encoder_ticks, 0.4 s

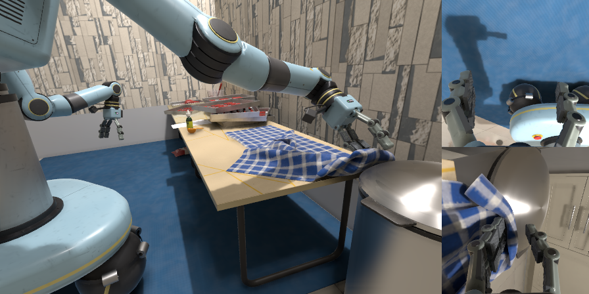R joints 41 43 52 -11 -92 16, 383 -775 398, -49 -65 -58, -35 -46 81, 31. L joints 32 0 93 0 -114 0, 465 241 319, -24 0 -97, 0 -100 0, 104. Torso joints 50. Camera -158 -704 582, 82 47 -32, 48 -88 -7
2517,2538,2635,1921,1000,2232,31,2413,2049,3101,2050,746,2049,104,50

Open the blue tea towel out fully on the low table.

2493,2571,2637,1959,1016,2226,31,2414,2049,3100,2049,746,2048,104,50
